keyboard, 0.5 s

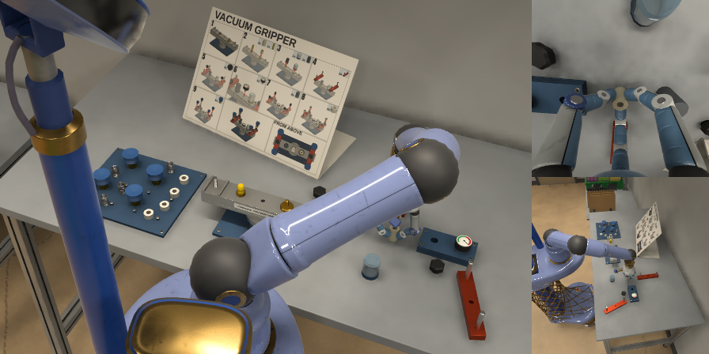R 291 1115 1025, -1 100 0, -68 0 73, 15, tips 0 -15 146, 13 7 146, -14 9 146. Base. Camera 1145, 1 68 73, 100 -1 0

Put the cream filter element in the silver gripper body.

> a9 r64 w1 x15
